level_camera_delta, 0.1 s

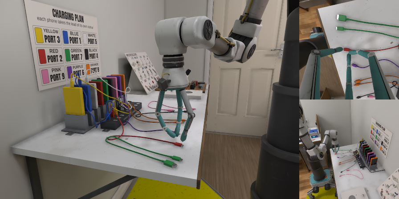R 74 251 550, 4 100 1, -55 2 84, 16, tips 0 -31 199, 5 2 199, -5 2 198. Base. Camera 286, 0 25 97, 100 2 0

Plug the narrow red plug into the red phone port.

R499499499500477502497t500500500i498500500m502499500 B500500500
